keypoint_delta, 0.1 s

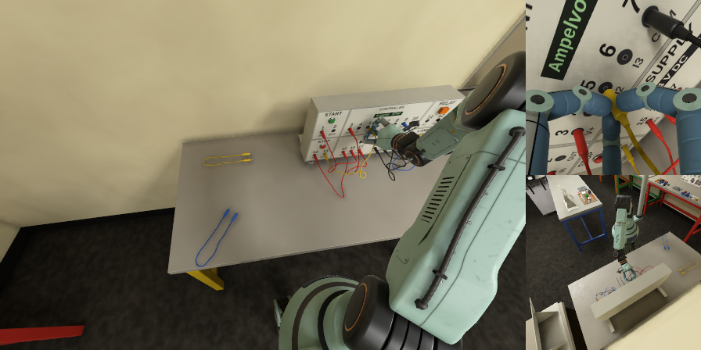R 444 553 620, -13 47 87, 7 88 -46, 8, tips 0 -10 130, 12 5 132, -13 5 132. Base. Head -9 54. Camera 762, 0 81 58, 100 0 0

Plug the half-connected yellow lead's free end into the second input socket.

R499500502501509495500494503t500500500i493499496m508498495 B500500500 E501500
